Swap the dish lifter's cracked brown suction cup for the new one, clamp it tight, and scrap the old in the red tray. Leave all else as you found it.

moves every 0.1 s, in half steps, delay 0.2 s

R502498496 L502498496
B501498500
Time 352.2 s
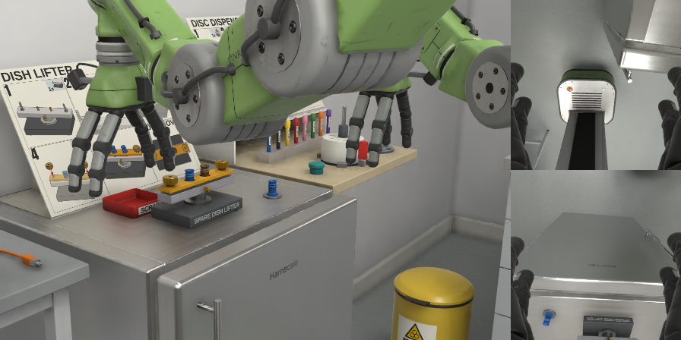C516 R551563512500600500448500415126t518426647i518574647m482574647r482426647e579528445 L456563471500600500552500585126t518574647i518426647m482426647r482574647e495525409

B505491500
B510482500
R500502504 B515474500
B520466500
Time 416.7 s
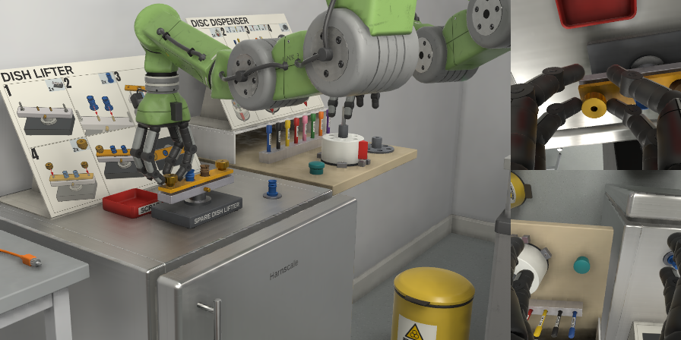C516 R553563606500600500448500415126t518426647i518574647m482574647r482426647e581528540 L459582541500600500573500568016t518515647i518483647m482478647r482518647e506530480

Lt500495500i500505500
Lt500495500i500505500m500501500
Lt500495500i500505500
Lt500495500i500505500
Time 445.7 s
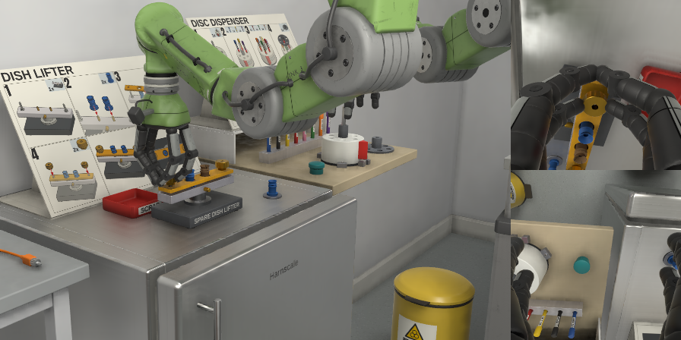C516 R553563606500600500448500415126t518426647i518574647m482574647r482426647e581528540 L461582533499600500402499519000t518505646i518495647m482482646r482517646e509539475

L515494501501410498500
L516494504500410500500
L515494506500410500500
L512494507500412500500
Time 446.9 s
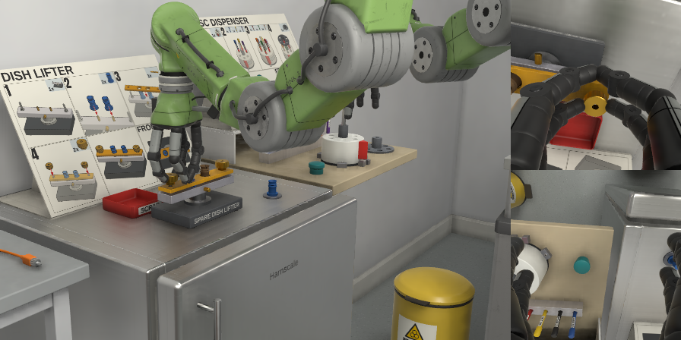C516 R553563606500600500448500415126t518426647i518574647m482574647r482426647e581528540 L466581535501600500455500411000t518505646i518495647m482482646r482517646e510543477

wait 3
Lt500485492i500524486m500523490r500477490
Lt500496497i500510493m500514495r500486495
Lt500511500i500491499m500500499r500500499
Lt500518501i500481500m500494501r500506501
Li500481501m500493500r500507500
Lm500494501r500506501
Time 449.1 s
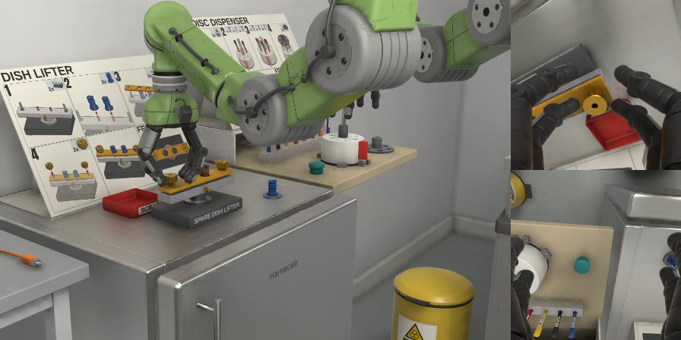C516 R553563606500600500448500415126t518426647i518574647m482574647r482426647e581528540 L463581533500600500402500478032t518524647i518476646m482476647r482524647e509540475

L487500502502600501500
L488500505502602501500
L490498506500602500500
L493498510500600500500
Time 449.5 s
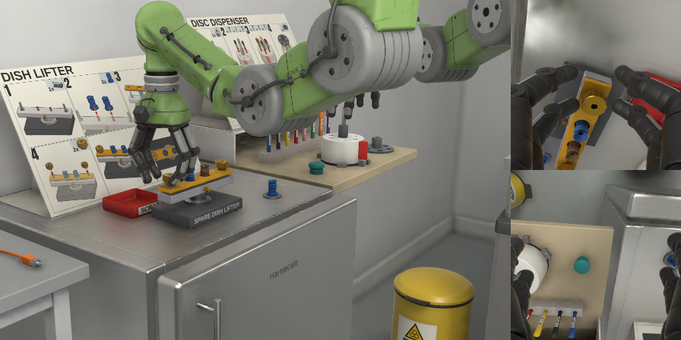C516 R553563606500600500448500415126t518426647i518574647m482574647r482426647e581528540 L459581533500600500414500551032t518524647i518476646m482476647r482524647e507536476

L493498512502600501500
L495498513502600501500
L497498514502600501500
L500498513502600501500
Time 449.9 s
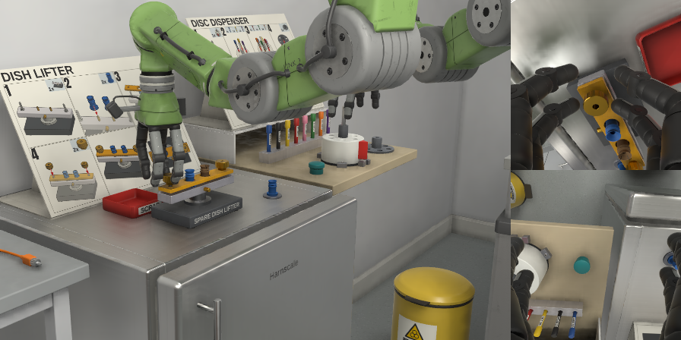C516 R553563606500600500448500415126t518426647i518574647m482574647r482426647e581528540 L457581536500600500473500596032t518524647i518476646m482476647r482524647e506532478

L504500514500602500500
L507500513500594500500
L509500509502578501500
L507498504502556501500
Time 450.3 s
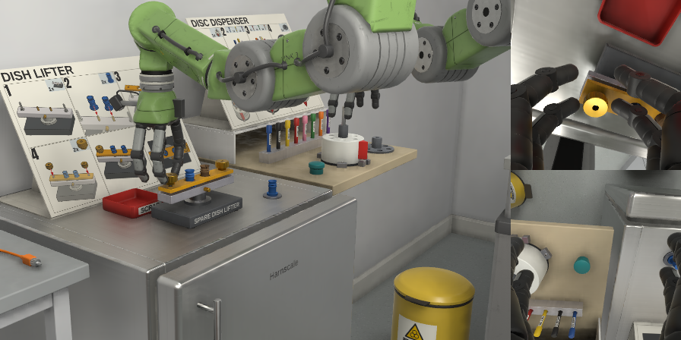C516 R553563606500600500448500415126t518426647i518574647m482574647r482426647e581528540 L458582540500600500546500589032t518524647i518476646m482476647r482524647e505529480

L504498497500528500500
L502498496
hold
hold
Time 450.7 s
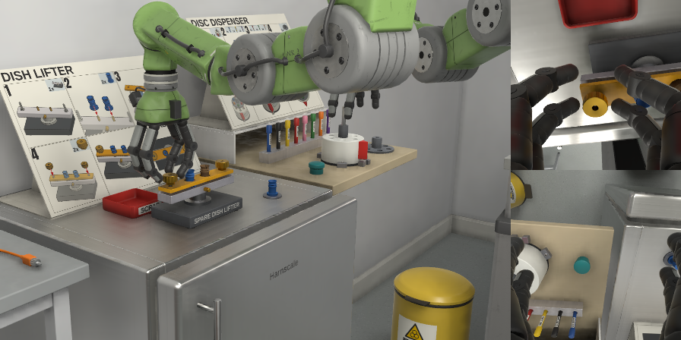C516 R553563606500600500448500415126t518426647i518574647m482574647r482426647e581528540 L459582541500600500573500568032t518524647i518476646m482476647r482524647e506528480

Lt500495500i500504500m500505500r500495500
hold
Lt500495500i500504500m500505500r500495500
Lt500495500i500504500m500505500r500495500
Lt500495500i500504500m500501500r500499500
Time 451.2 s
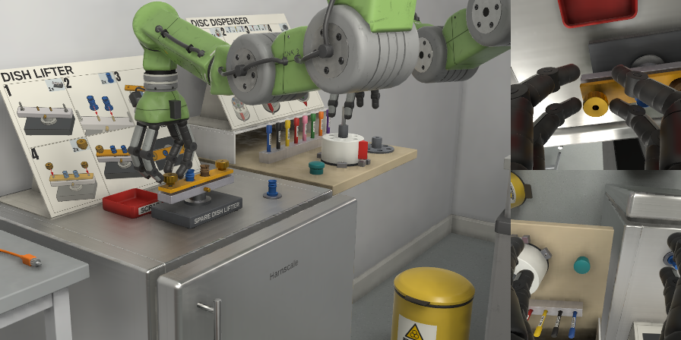C516 R553563606500600500448500415126t518426647i518574647m482574647r482426647e581528540 L459582541500600500573500568025t518520647i518479646m482480647r482520647e506528480

Lt500495500i500504501
Lt500495500i500504500
Lt500495500i500505500
Lt500495500i500506500
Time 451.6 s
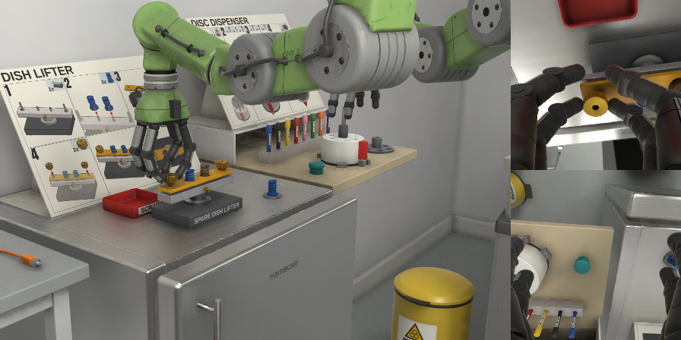C516 R553563606500600500448500415126t518426647i518574647m482574647r482426647e581528540 L459581541500600500573500568015t518514647i518483647m482480647r482520647e506528480

Lt500495500i500505500
Lt500495500i500505500
Lt500496500i500506500
Lt500497500i500505500
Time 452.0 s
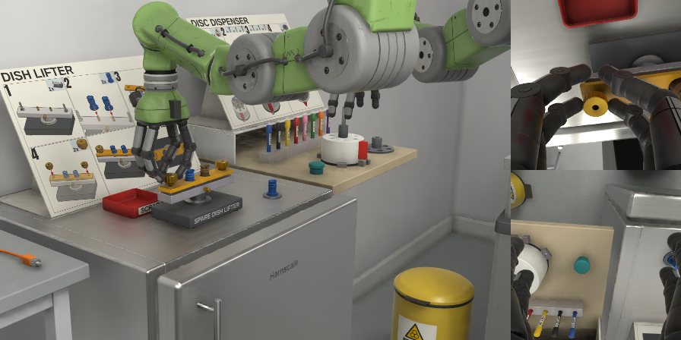C516 R553563606500600500448500415126t518426647i518574647m482574647r482426647e581528540 L459582541500600500573500568003t518508647i518489647m482480647r482520647e506528480

Lt500499499i500502499m500503499r500497499
Lt500494497i500508496m500510497r500490497
Lt500487493i500517490m500519492r500481492
Lt500482490i500525485m500527487r500472487
Lr500473488
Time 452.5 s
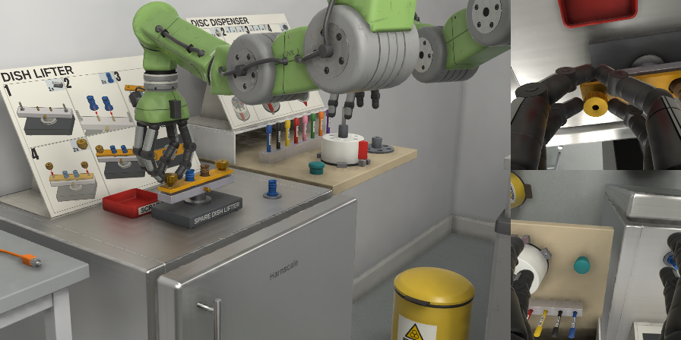C516 R553563606500600500448500415126t518426647i518574647m482574647r482426647e581528540 L459582541500600500573500568000t518505646i518493646m482481647r482519647e506528480

Lm500526488
hold
hold
L498496495500478500500
L496496491500452500500
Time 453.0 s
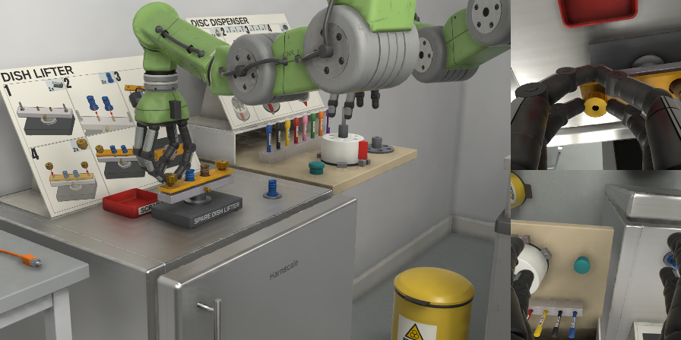C516 R553563606500600500448500415126t518426647i518574647m482574647r482426647e581528540 L459582541500600500573500569000t518503646i518493646m482482646r482518646e506528480

L495496488500432500500
L494496486500418500500
L497496485500410500500
L500496484500408500500
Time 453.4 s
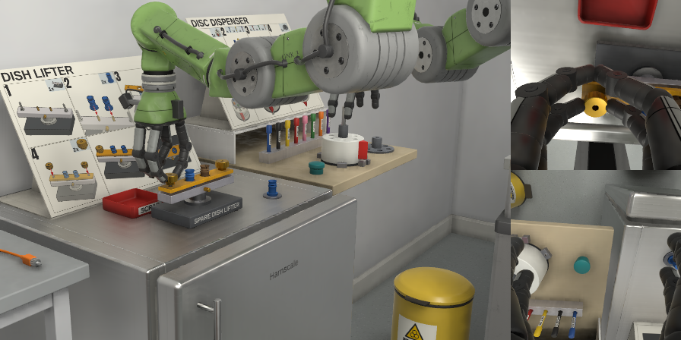C516 R553563606500600500448500415126t518426647i518574647m482574647r482426647e581528540 L458582539500600500541500591000t518503646i518493646m482482646r482518646e506530479

L501496485500410500500
L503496486500410500500
L506496485500408500500
L510498485500408500500
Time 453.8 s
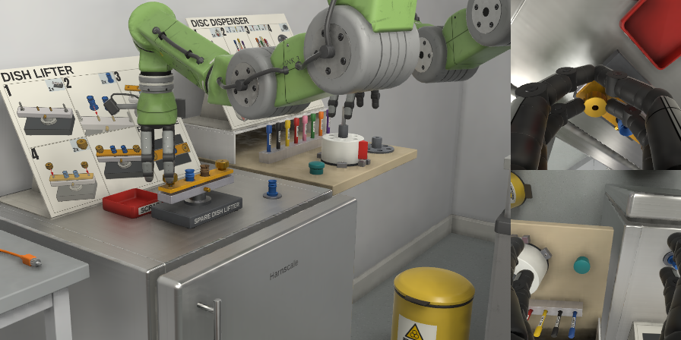C516 R553563606500600500448500415126t518426647i518574647m482574647r482426647e581528540 L457581536500600501474499597000t518503646i518493646m482482646r482517646e506533477

L511498488498410499500
L513498489499410497500
L514498491500410500500
L515498492500410500500
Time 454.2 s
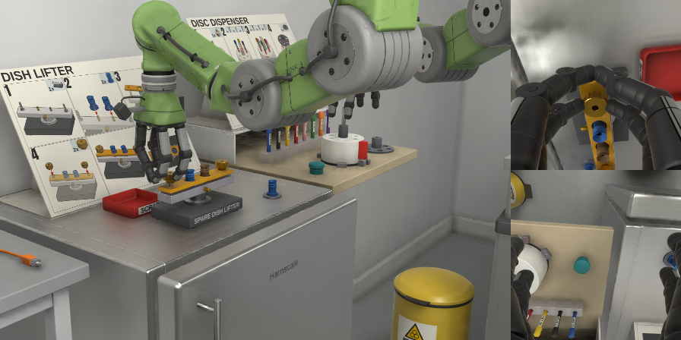C516 R553563606500600500448500415126t518426647i518574647m482574647r482426647e581528540 L459581534500600500419500559000t518503646i518493646m482482646r482517646e508537476

L515498497500410500500
L516498500500408500500
L515498501501408498500
L512498502501410498500
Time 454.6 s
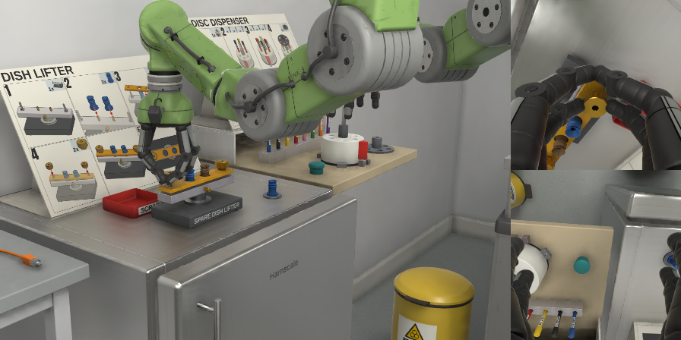C516 R553563606500600500448500415126t518426647i518574647m482574647r482426647e581528540 L462581533499600500400499494000t518503646i518493646m482482646r482517646e509540475

L512498504498410499500
L512498507500412500500
L510498507500424500500
L506498506501442498500e500496504
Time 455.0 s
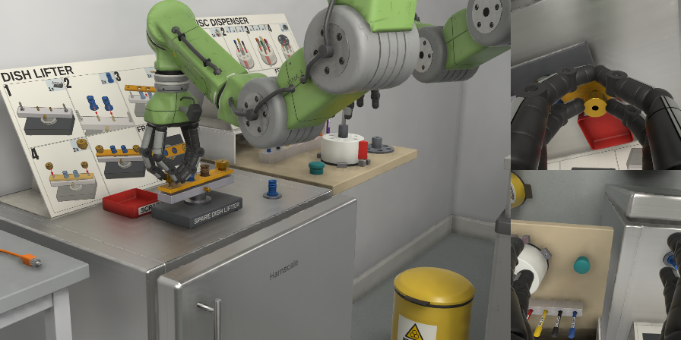C516 R553563606500600500448500415126t518426647i518574647m482574647r482426647e581528540 L465581534500600500426500432000t518503646i518493646m482482646r482517646e510543476

L504498502501468498500
L503498499500488500500
hold
hold
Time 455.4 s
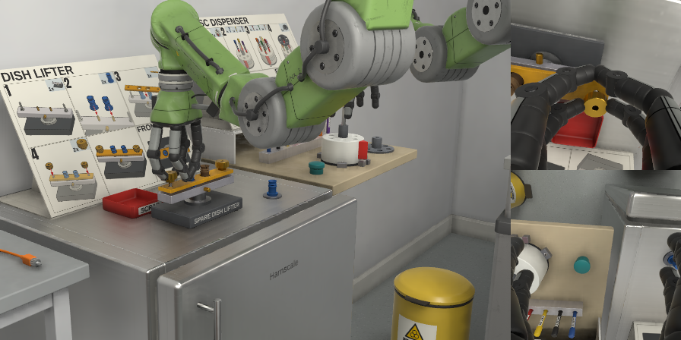C516 R553563606500600500448500415126t518426647i518574647m482574647r482426647e581528540 L466581535500600500455500411000t518503646i518493646m482482646r482517646e510542477

hold
L500494496
L500492496
L502490496
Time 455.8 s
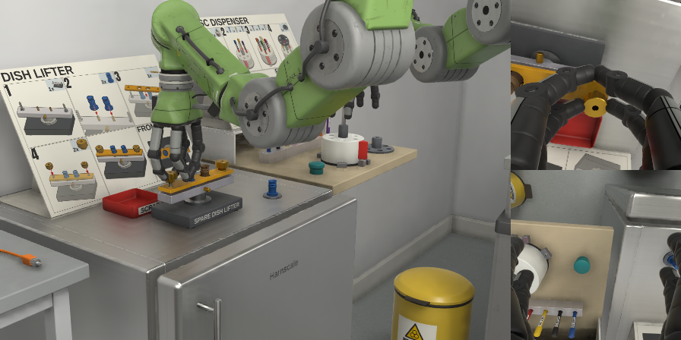C516 R553563606500600500448500415126t518426647i518574647m482574647r482426647e581528540 L466581535500600500455500411000t518503646i518493646m482482646r482517646e510542477

L503486499
L501480498
L500480496
L500488496
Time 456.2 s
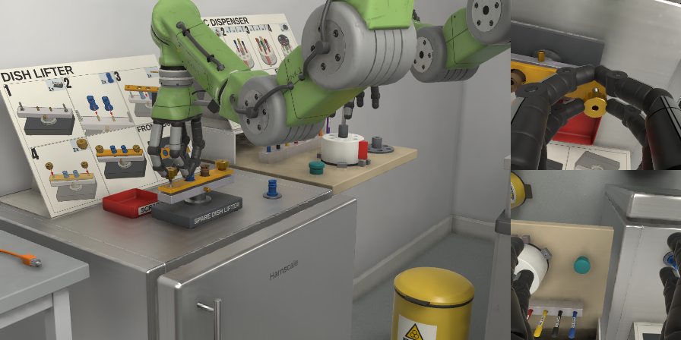C516 R553563606500600500448500415126t518426647i518574647m482574647r482426647e581528540 L466578535500600500455500411000t518503646i518493646m482482646r482517646e510540477

L501494498
hold
L501498498
R499498497t500503500i500498500m500498500r500502500
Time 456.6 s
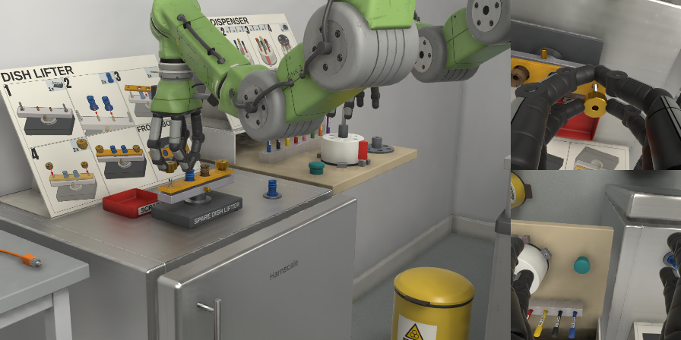C516 R553563606500600500448500415126t518426647i518574647m482574647r482426647e581528540 L466576535500600500455500411000t518503646i518493646m482482646r482517646e510540477

R492498494t500508500i500492500m500492500r500508500 L499498493
R483500486500502500500t500512500i500488500m500488500r500512500 L496496486
R469502477500506500500t500511500i500489500m500489500r500511500 L491494479
R455504469500508500500t500508500i500489500m500489500r500511500 L488494471502502501500
R445506459500508500500t500506500i500489500m500489500r500511500 L490498463
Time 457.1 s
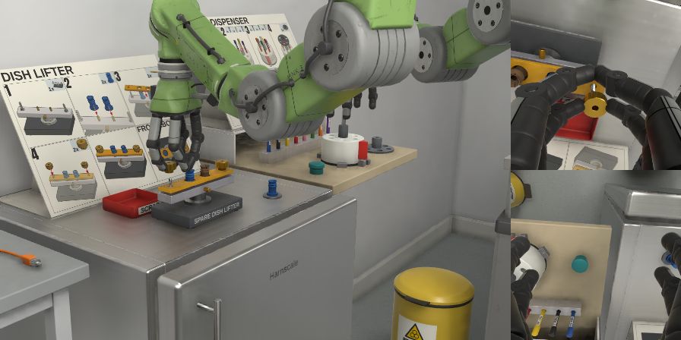C516 R550563605500600500447500415112t518436647i518564647m482564647r482436647e580529539 L465576534500600500455500411000t518503646i518493646m482482646r482517646e509539476

R440506452500508500500t500504500i500489500m500489500r500511500 L491500457
R435506452499508502500t500505500i500489500m500489500r500511500 L490504456
R432506454499508502500t500507500i500489500m500489500r500511500 L487508457
R432506454499510502500t500508500i500489500m500489500r500511500 L488512459
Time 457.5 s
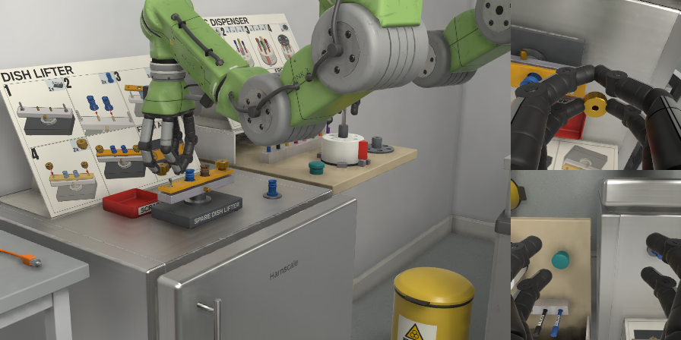C516 R537565596501600500442501419091t518444647i518551647m482551647r482449647e579530537 L463576526500600501454500411000t518503646i518493646m482482646r482517646e511541470

R432506454499510502500t500509500i500489500m500489500r500511500 L491518461
R433506455499510502500t500509500i500488500m500488500r500512500 L494520465
R432502454499510502500t500509500i500488500m500488500r500512500 L496522469
R434504453499508502500t500508500i500495500m500495500r500505500 L496524473
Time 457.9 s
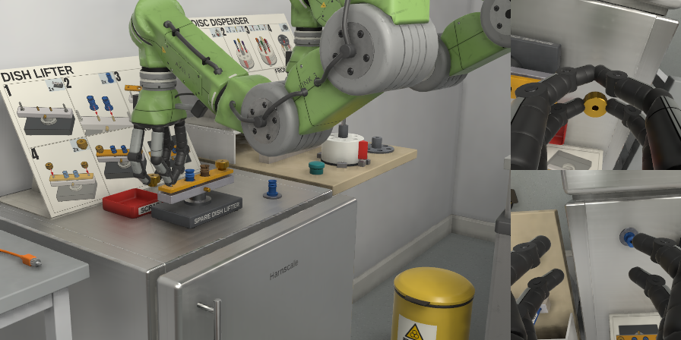C516 R520567585501600500435501424065t518455647i518537647m482537647r482463647e574532538 L460579517500600501454500411000t518503646i518493646m482482646r482517646e512543466

R434506453501508503500t500511500i500495500m500495500r500505500e471498503 L498528478
R432506454501510503500i500498499m500498499r500502499 L500532484
R430504453499510502500t500511498i500481495m500481495r500519495e462492502 L501536489
R432508452499508502500t500502500i500498500m500498500r500502500 L501540494
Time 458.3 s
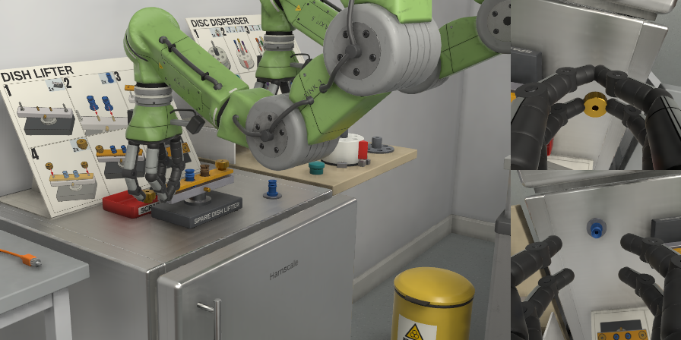C516 R507568577501600500431501428048t518466647i518530647m482530647r482470647e568532539 L459585512500600500454500411000t518503646i518493646m482482646r482517646e514547463

R438514455499506502500t500507499i500493499m500493499r500507499e464496499 L501540498
R447520463t500500501i500508502m500508502r500492502 L503536499
R461522472 L504530500
R473518483 L502520501
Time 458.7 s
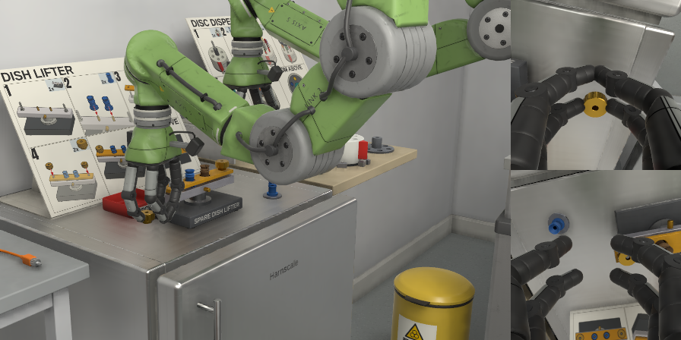C516 R493571567501600500427501432033t518473646i518522646m482522646r482478646e560531539 L459594512500600500454500411000t518503646i518493646m482482646r482517646e515551461

R482512488 L503512499
R492506494 L503504499500500500500
hold
L501498498
